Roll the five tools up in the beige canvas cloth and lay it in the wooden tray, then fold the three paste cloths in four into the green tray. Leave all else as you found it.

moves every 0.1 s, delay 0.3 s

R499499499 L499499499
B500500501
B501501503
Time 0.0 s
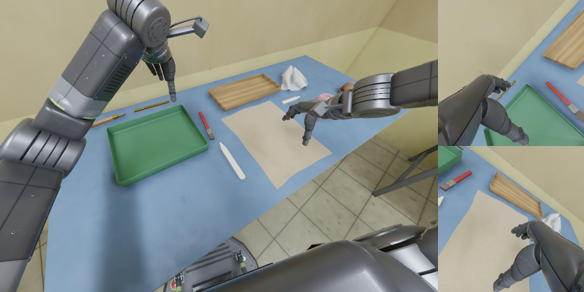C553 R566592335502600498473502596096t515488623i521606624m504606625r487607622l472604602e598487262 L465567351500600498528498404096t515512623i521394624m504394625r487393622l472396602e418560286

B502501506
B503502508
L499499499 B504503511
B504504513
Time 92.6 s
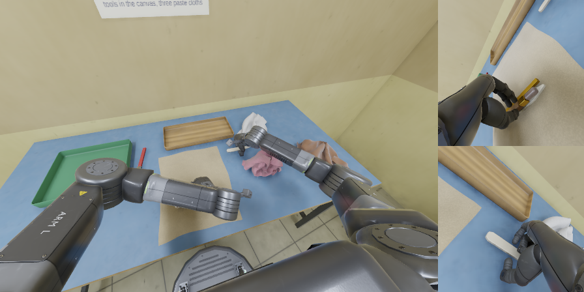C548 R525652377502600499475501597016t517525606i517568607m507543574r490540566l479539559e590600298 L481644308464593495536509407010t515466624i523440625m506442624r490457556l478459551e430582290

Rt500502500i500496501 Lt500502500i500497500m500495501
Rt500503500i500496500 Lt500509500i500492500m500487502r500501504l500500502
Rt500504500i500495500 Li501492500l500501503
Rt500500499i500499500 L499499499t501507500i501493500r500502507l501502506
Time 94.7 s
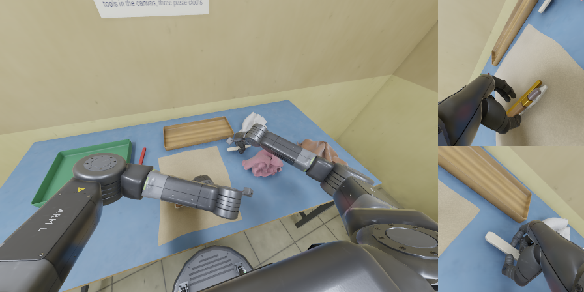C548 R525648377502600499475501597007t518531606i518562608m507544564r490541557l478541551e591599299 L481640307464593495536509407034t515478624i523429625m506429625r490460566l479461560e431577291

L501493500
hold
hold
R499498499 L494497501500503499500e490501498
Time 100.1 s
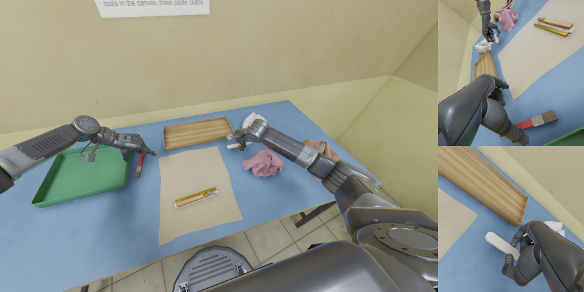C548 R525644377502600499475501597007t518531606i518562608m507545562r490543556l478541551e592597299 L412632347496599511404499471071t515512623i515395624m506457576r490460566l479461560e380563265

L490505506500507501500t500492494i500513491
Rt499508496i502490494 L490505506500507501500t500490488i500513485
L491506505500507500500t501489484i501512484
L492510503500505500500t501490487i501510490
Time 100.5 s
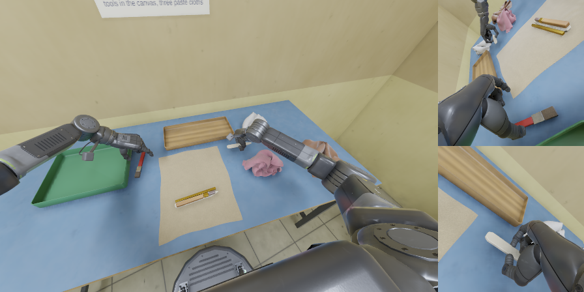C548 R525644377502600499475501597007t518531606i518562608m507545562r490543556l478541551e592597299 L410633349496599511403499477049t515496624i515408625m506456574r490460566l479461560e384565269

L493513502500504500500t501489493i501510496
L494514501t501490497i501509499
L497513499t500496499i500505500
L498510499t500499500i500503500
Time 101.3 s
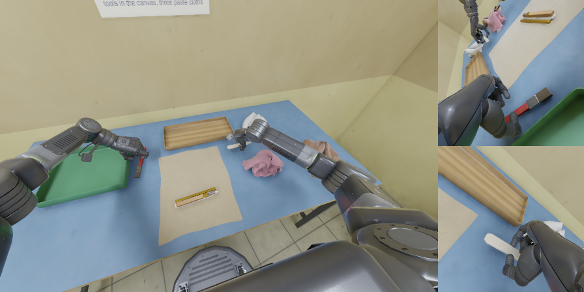C548 R525644377502600499475501597007t517531606i518562608m507545562r490543556l478541551e592597299 L405642351497599511401499486018t517477606i517432608m506456574r490460566l479461560e391571274

Lt500498500i500501500m500500501r500501500l500499500
Lt501496500i501503499m500500499r500500499l500500499
Lt500499501i499497501m500500501r500500501l500500501
hold
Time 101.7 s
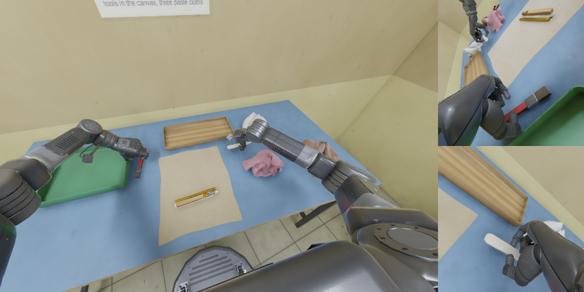C548 R525644377502600499475501597007t517531606i518562608m507545562r490543556l478541551e592597299 L405643351497599511401499486014t517475605i518435607m506456573r490460565l479461559e391572274

hold
L501498499
hold
hold
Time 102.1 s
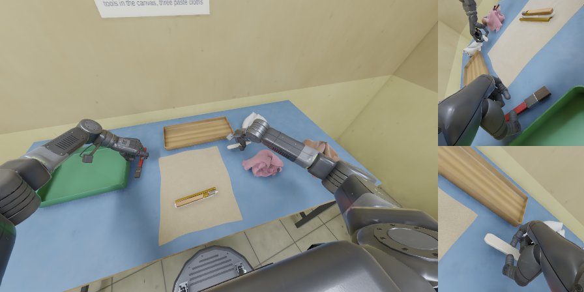C548 R525644377502600499475501597007t517531606i518562608m507545562r490543556l478541551e592597299 L405643351497599511401499486014t517473606i517432608m506457574r490460566l479461560e391572274

hold
Rt501507497 L499502499
L499505499
L499510500
L499512501
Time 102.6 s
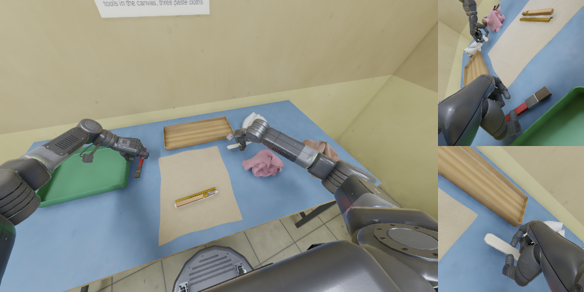C548 R525644377502600499475501597007t517531606i518562608m507545562r490543556l478541551e592597299 L405642351497599511401499486014t517473606i517432608m506457574r490460566l479461560e391571274

L499514501
L499513500
L499511500t501501500
L499510499
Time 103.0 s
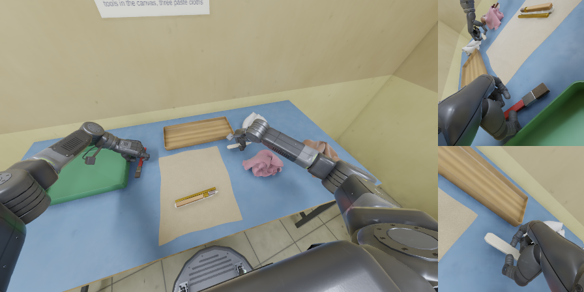C548 R525644377502600499475501597007t518531607i518562608m507545562r490543556l478541551e592597299 L404647352497599511401499486014t517473606i517432608m506457574r490460566l479461560e394574276

L500507498
L500504498
L500501499
hold
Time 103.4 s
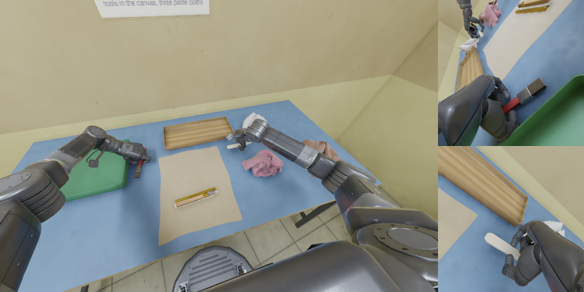C548 R525644377502600499475501597007t518531607i518562608m507545562r490543556l478541551e592597299 L404652352497599511401499486014t517474606i517432608m506457574r490460566l479461560e399577278

R500499499 Li500500501
hold
Li500500501
Lt500495500i500504501
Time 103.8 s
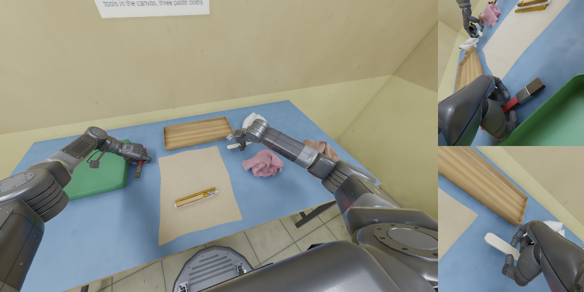C548 R525644377502600499475501597007t518531607i518562608m507545562r490543556l478541551e592597299 L404652353497599511401499486014t518474606i517433607m506457574r490460566l479461560e399578278

hold
L499501498i501504501
Lt500498500i501505500
hold
Lt500498500i500504501
Lt500498500i500504501
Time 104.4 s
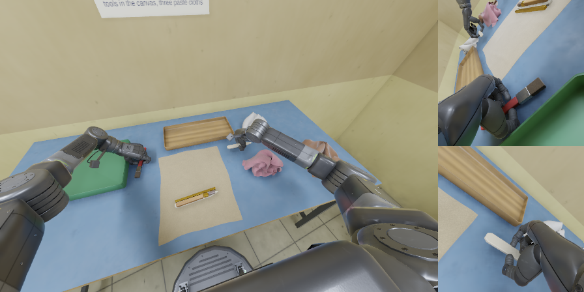C548 R525644377502600499475501597007t518531607i518562608m507545562r490543556l478541551e592597299 L404652353497599512401499486008t518469606i518436607m506457574r490460566l479461560e399578278

Lt500499500i500499501
Lt500498499i500502499m500500499r500500499l500500499
Lt501495497i501505497m500500497r500500497l500500497
Lt501493496i501509496l501500497
Lm500500497r500500497
Lt500492497i501509497m500500497r500500497l501499498
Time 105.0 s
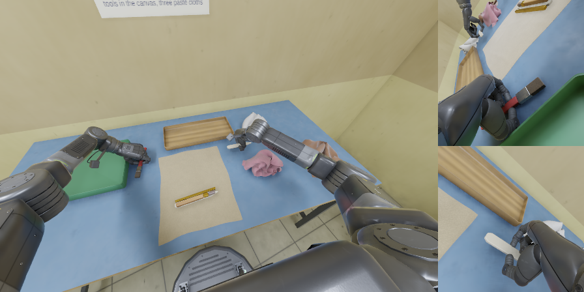C548 R525644377502600499475501597007t518531607i518562608m507545562r490543556l478541551e592597299 L404652353497599512401499486005t518468606i518439607m506456574r490460566l479461560e399578278

Lm500500497l500500498
Lm500500497r500500497l500500498
Li502509496m500500497r500500497l500500498
hold
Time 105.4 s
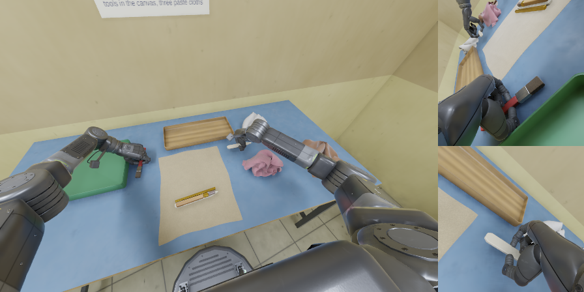C548 R525644377502600499475501597007t518531607i518562608m507545562r490543556l478541551e592597299 L404652353497599512401499486004t518467606i518440607m506456570r490460562l479460556e399578278

L499500498m500500497r500499497l500499498
L499497498
L500492497e491492496
L502488498t500491496m500499498r499499499l500499498
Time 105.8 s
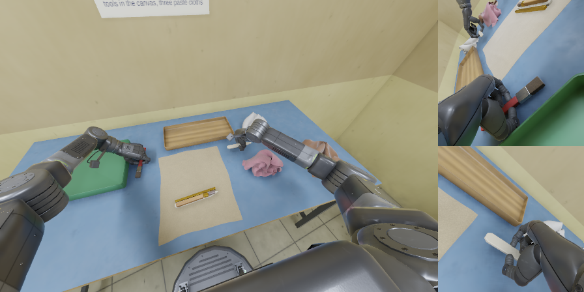C548 R525644377502600499475501597007t518531607i518562608m507545562r490543556l478541551e592597299 L404652353497599512401499486004t518467606i519440607m506456566r491460559l479460554e399578278

L503486498
L503487498
L502487498r500499499
L502487499
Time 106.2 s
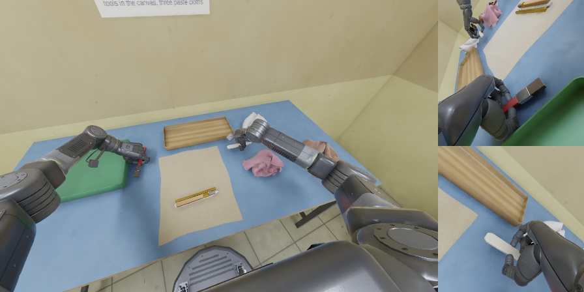C548 R525644377502600499475501597007t518531607i518562608m507545562r490543556l478541551e592597299 L404649352497599511401498486004t517467606i519441608m507456564r490459557l478459552e395575277

L503488499
L501491499
hold
hold
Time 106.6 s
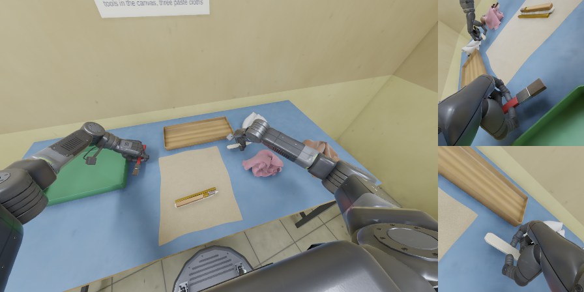C548 R525644377502600499475501597007t518531607i518562608m507545562r490543556l478541551e592597299 L405645352497599511401498486004t517467606i519441608m506455563r490458556l478458551e393572275

hold
L506497496500497500500
L513495492500494500500
L520491487501490500500
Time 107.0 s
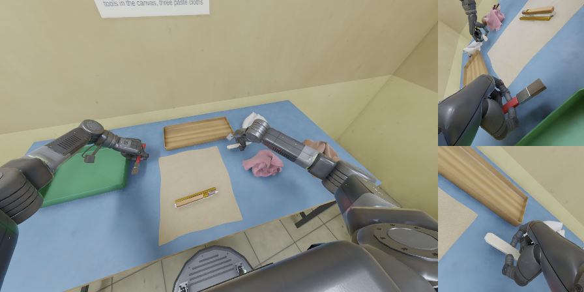C548 R525644377502600499475501597007t518531607i518562608m507545562r490543556l478541551e592597299 L405643352497599511401499486004t517467606i519441608m506455563r490458556l478458551e392572275

L524489484501488500500e474484478
L526488484500486500500
L526490485500486500500
L524493487500486499500
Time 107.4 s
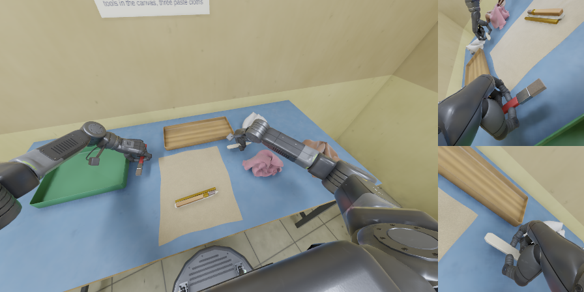C548 R525644377502600499475501597007t518531607i518562608m507545562r490543556l478541551e592597299 L412641348495599511403498475004t517467606i519441608m506455563r490458556l478458551e383568268

L521495488500486499500
L519496489500486499500
L517497489500486499500
L517498489500486499500t502492496i501509495r500499500
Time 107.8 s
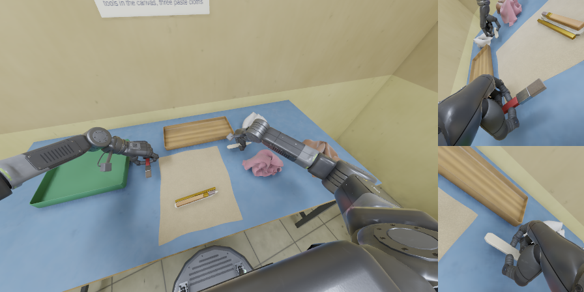C548 R525644377502600499475501597007t518531607i518562608m507545562r490543556l478541551e592597299 L422638343493599510410498457004t517467606i519441608m506455563r490458556l478458551e378562263

L517498489500486500500e502474504
L518498489500486500500e507471510
Rt501508496i501490495 L518498489499486500500e508474510
L518499488499486499500e506487507
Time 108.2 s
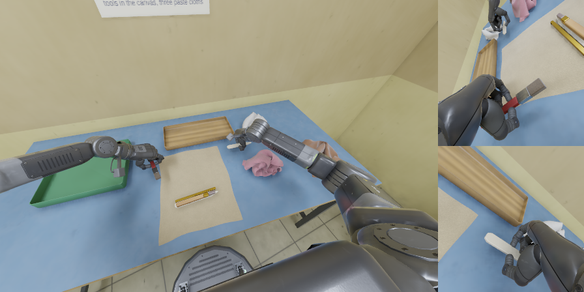C548 R525644377502600499475501597007t518531607i518562608m507545562r490543556l478541551e592597299 L429638338492599509420499440004t518467607i518441608m506455563r490457556l478458551e377554262

L518499488499486499500e500502500
L517499488500486499500e495516494
L517499489500486500500
L517498491500486500500
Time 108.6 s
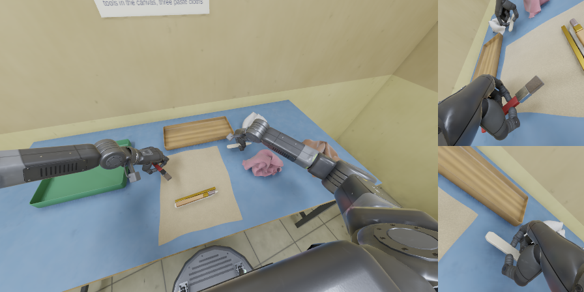C548 R525644377502600499475501597007t518531607i518562608m507545562r490543556l478541551e592597299 L436638334491599506432499427004t518467607i518441608m506455563r490457556l478458551e379548264

L517497491500485500500
L517498491500485499500
L518498490501486499500
L518498489500486500500
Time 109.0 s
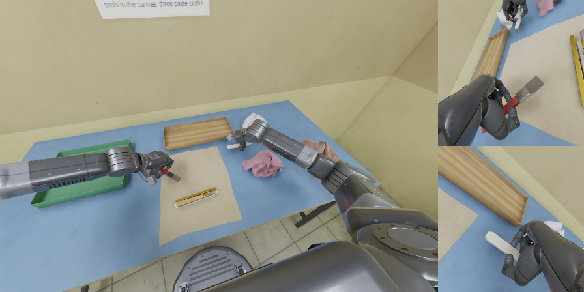C548 R525644377502600499475501597007t518531607i518562608m507545562r490543556l478541551e592597300 L442638331490599504445498416004t518467607i518441608m506455563r490457556l478458551e378555264

L517498488500486500500
L516499489500486500500
L516500489500486500500e511510512
L517499489500486500500e513509514
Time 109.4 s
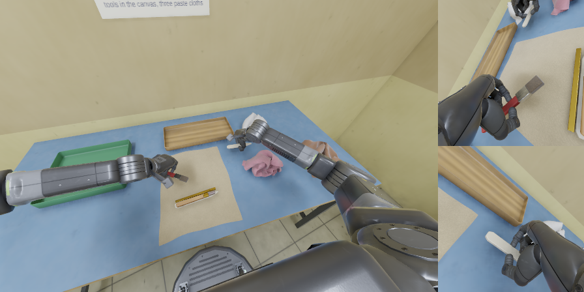C548 R525644377502600499475501597007t518531607i518562608m507545562r490543556l478541551e592597300 L450637326490600502465499406004t518467607i518441608m506455563r490457556l478458551e380562266

L517499489500486500500e514509514
L517498489500486500500e516510514
L516498489500486500500e517509514
L516499489500486500500
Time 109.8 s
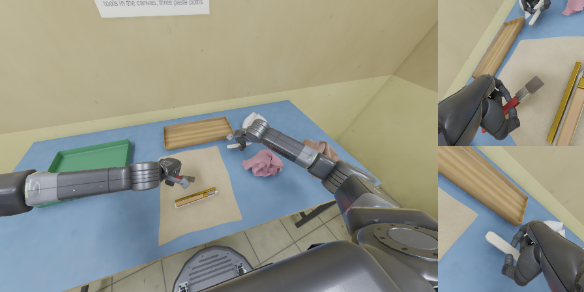C548 R525644377502600499475501597007t518531607i518562608m507545562r490543556l478541551e592597299 L457637322491600501484499401004t518467607i518441608m506455563r490457556l478458551e385566270

L517498490500486500500
L518499489500487500500
L519501488499487500500
L520503488500486500500e527512516
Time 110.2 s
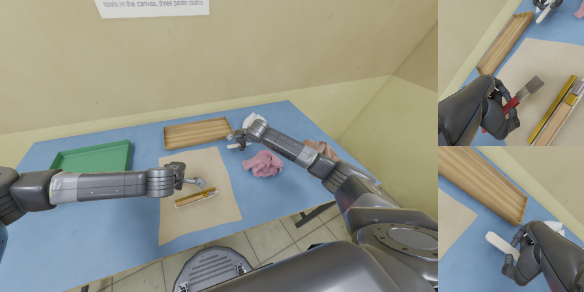C548 R525644377502600499475501597007t518531607i518562608m507545562r490543556l478541551e592597300 L463637318491600499503499400004t518467607i518441608m506455563r490457556l478458551e392570276

L521506488500486500500e530509517
L520506489500488500500e529508515
L518506491500490500500
L513505492500492500500
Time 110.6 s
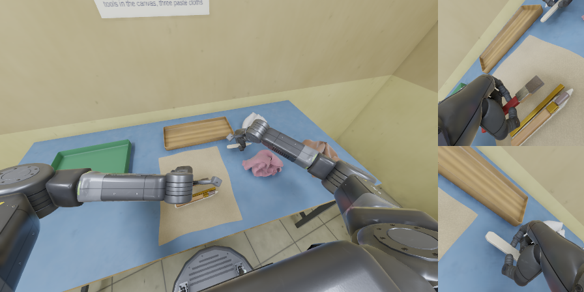C548 R525644377502600499475501597007t518531607i518562608m507545562r490543556l478541551e592597299 L472638314492600497522499402004t519467607i518441608m506455563r490457556l478458551e403575282

L508503494500495500500
L504501497500497500500
L501500498
Lt499492496
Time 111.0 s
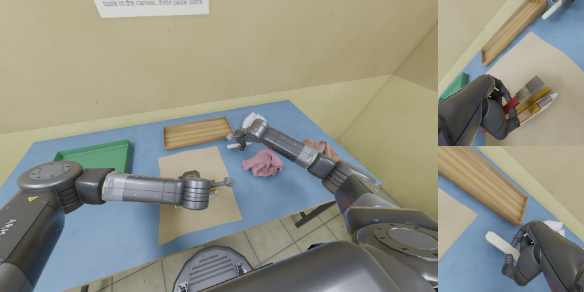C548 R525644377502600499475501597007t518531607i518562608m507545562r490543556l478541551e591597299 L477640311492600496533499405004t519467607i518441608m506455563r490457556l478458551e409578284

hold
hold
hold
L499502500497500499500
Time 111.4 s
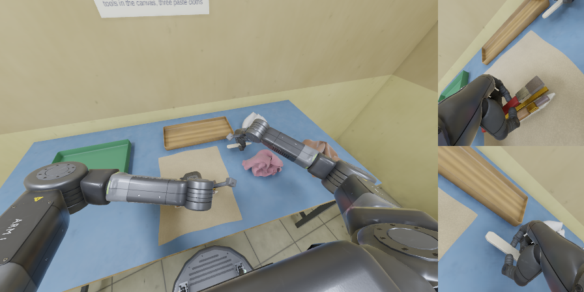C548 R525644377502600499475501597007t518531607i518562608m507545562r490543556l478541551e591597300 L478641311492600496534499406004t518467607i518441608m506455563r490457556l478458551e411579285

L499505501494500498500
L499507501492500497500
L499508501492500496500
L499508501492500497500
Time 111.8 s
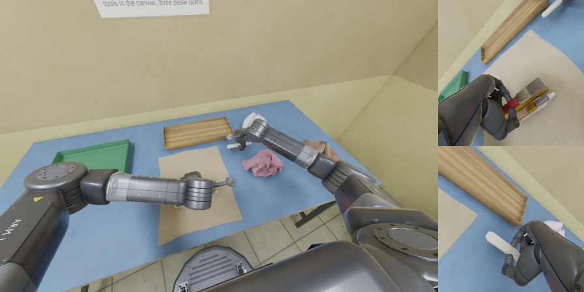C548 R525644377502600499475501597007t518531607i518562608m507545562r490543556l478541551e591597300 L478642311493599492534495406004t517467606i518441608m506455563r490457556l478458551e411579285

L499507501493500497500
L500503500495500498500
L499501499498500499500
hold
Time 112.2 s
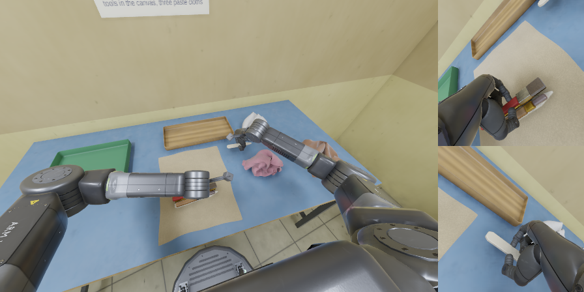C548 R525644377502600499475501597007t518531607i518562608m507545562r490543556l478541551e592597299 L478645311497598481534483407004t517467606i518441608m506455563r490457556l478458551e410581283

L499499499
hold
hold
Rt499508496
L499499499
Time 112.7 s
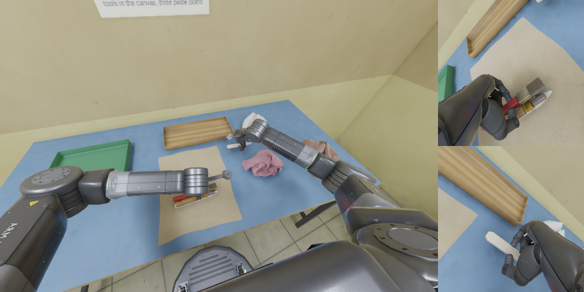C548 R525644377502600499475501597007t518531607i518562608m507545562r490543556l478541551e592597299 L478645311498598479533481408004t517467606i518441608m506455563r490457556l478458551e409581283

hold
hold
L499499499
hold
hold
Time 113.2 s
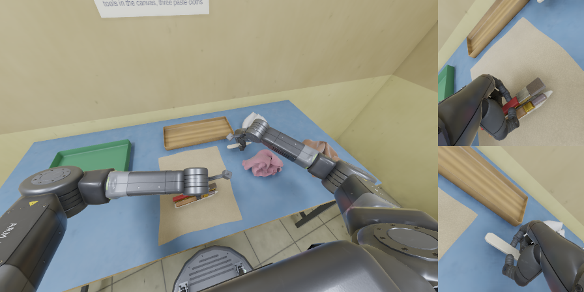C548 R525644377502600499475501597007t517531607i518562608m507545562r490543556l478541551e592597299 L478645311498598479533481408004t517467606i518441608m506455563r490457556l478458551e409581283

Lt500496498i501505497
Lt501500500i500501500
Lt500501500i500499500
Lt500502500i500498500
Lt500503501i500498500
Lt500504501i500497500
Lt499506501i499493500m500501504r500502503l500501503
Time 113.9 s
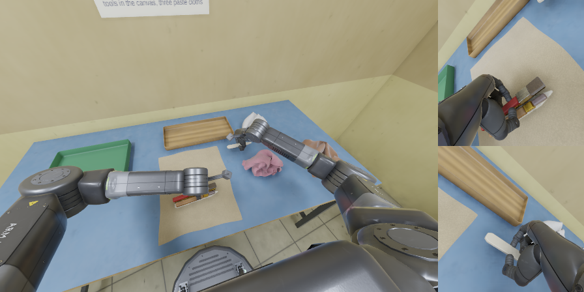C548 R525644377502600499475501597007t517531607i518562608m507545562r490543556l478541551e592597299 L478645311498598479533481408006t518468607i518439608m506455563r490457556l478458551e409581283

Lm500502507r500503504
Lt499502499m500501509r500502506l501502506
Lt500500499l500501503
Lm500499504r500500503
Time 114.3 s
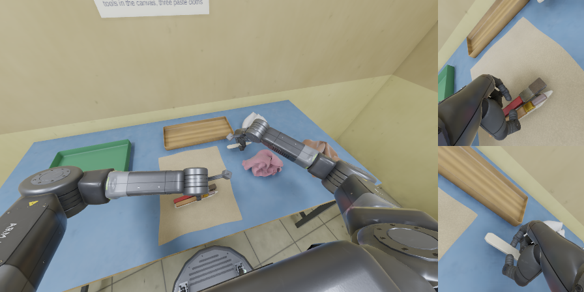C548 R525644377502600499475501597007t517531607i518562608m507545562r490543556l478541551e592597299 L478645311498598479533481408013t517473608i518434608m507456565r490458558l478459552e409581283

Lm500500502r500500502l500500502
Lm500500502r500500502
Lr500500502
Lr500500502l500500502
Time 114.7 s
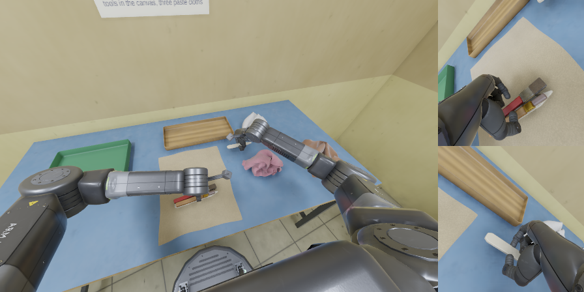C548 R525644377502600499475501597007t517531607i518562608m507545562r490543556l478541551e592597299 L478645311498598479533481408015t517474607i517432608m506457573r490460563l478460557e409581283

R499498499 L499498499
R498496498 L499492498r500500501e499493502
R496493498 L497485498l501500501
R494489497 L495478497
R493487496 L491476495501500500500
R492486495 L484479492502500499500
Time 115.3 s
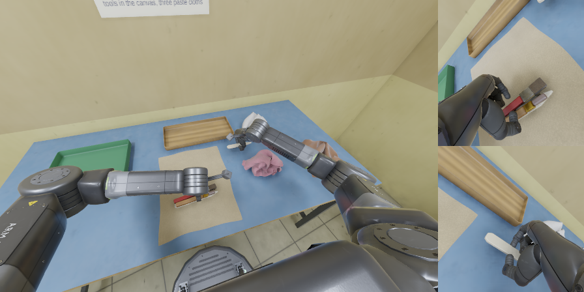C548 R525643376502600499475501597007t517531607i518562608m507545562r490543556l478541551e591597300 L478644311498598479533481408015t517474607i517432608m506457574r490460566l478460559e408579284

R491487494 L478484489502501499500
R490489493499500500500 L472489488503501498500
R490491492 L469492488503501498500e468491480
R489493491 L467494488503500498500e467491477
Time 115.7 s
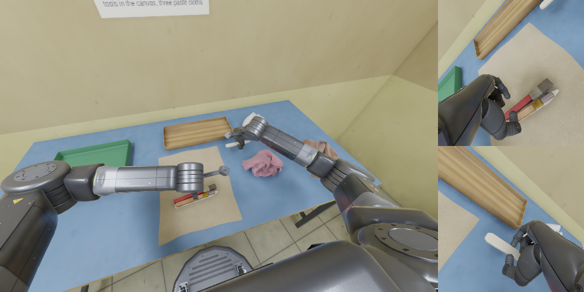C548 R522639375502600499475501597007t517531607i518562608m507545562r490543556l478541551e590596301 L473636309499598481533482407015t517474607i517431608m506457574r490460566l479461560e402575281

R489494490500499500500 L467494488503500499500e467491475
R488495489 L468494489504501498500e468492472
R488495489 L467493489504501498500
R488496489 L467493489503501498500
